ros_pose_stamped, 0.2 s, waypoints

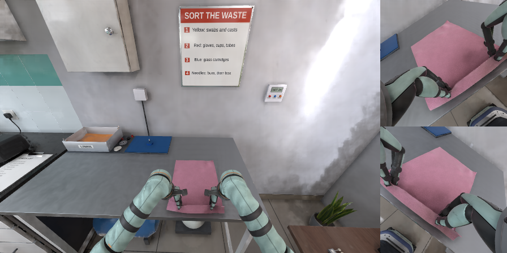R 414 -82 32, -34 22 -91, 94 0 -35, 0, tips 13 33 105, 16 41 105, 5 42 107. L 412 56 32, -34 -25 -91, -94 0 35, 0, tips 10 -35 105, 19 -42 105, 1 -42 107. Base. Head 1 27. Camera 109 2 599, 87 2 -50, 2 -100 0
right_pose: {position: {x: 0.4143, y: -0.0819, z: 0.0322}, orientation: {x: -0.704, y: -0.679, z: 0.045, w: 0.201}}
right_gripper: {position: 0.0000}
right_thumb: {thumb_x: 0.0130, thumb_y: 0.0330, thumb_z: 0.1054}
right_index: {index_x: 0.0165, index_y: 0.0415, index_z: 0.1052}
right_middle: {middle_x: 0.0050, middle_y: 0.0421, middle_z: 0.1073}
left_pose: {position: {x: 0.4124, y: 0.0565, z: 0.0321}, orientation: {x: 0.705, y: -0.675, z: -0.034, w: 0.213}}
left_gripper: {position: 0.0000}
left_thumb: {thumb_x: 0.0105, thumb_y: -0.0354, thumb_z: 0.1055}
left_index: {index_x: 0.0188, index_y: -0.0416, index_z: 0.1054}
left_middle: {middle_x: 0.0015, middle_y: -0.0419, middle_z: 0.1069}
base: {forward: 0.0000, left: 0.0000, turn_left: 0.000}
head: {pan: 0.025, tilt: 0.473}

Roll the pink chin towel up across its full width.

right_pose: {position: {x: 0.4139, y: -0.0820, z: 0.0322}, orientation: {x: -0.705, y: -0.679, z: 0.044, w: 0.200}}
right_thumb: {thumb_x: 0.0148, thumb_y: 0.0539, thumb_z: 0.0966}
right_index: {index_x: 0.0163, index_y: 0.0288, index_z: 0.0999}
right_middle: {middle_x: 0.0043, middle_y: 0.0322, middle_z: 0.1019}
left_pose: {position: {x: 0.4118, y: 0.0568, z: 0.0323}, orientation: {x: 0.706, y: -0.675, z: -0.034, w: 0.212}}
left_thumb: {thumb_x: 0.0147, thumb_y: -0.0597, thumb_z: 0.0958}
left_index: {index_x: 0.0157, index_y: -0.0266, index_z: 0.0984}
left_middle: {middle_x: 0.0039, middle_y: -0.0328, middle_z: 0.1021}
base: {forward: 0.0000, left: -0.0003, turn_left: 0.000}
head: {pan: 0.027, tilt: 0.474}
